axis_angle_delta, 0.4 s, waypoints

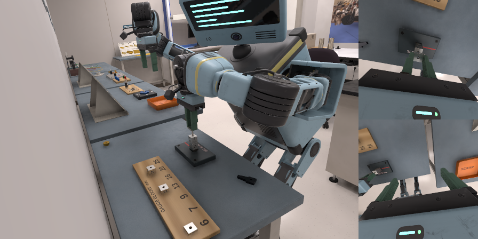R 438 -228 298, 0 -1 -100, 0 -100 1, 110. L 414 55 118, 0 -1 -100, -1 -100 1, 23. Base. Camera 760 687 439, -40 -84 -38, -88 46 -10

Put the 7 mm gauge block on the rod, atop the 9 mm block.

left position: 0.1 0.0 -0.8; gripper: 0.0
base: 0.0 0.0 0.0
